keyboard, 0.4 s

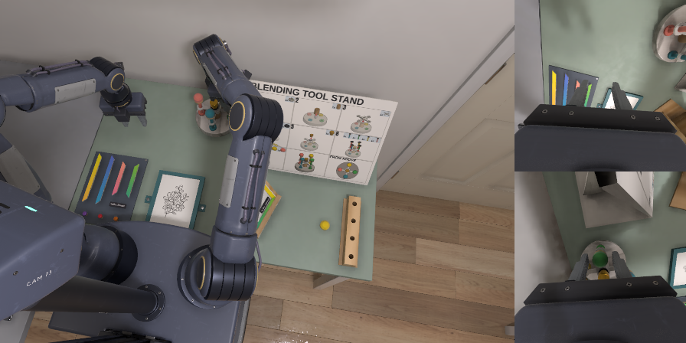R -84 976 628, 16 99 -4, -24 0 -97, 44. L -358 937 530, 0 100 0, 100 0 2, 44. Base. Camera 1105, 0 93 37, 100 0 0

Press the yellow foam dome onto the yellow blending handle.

R> r23
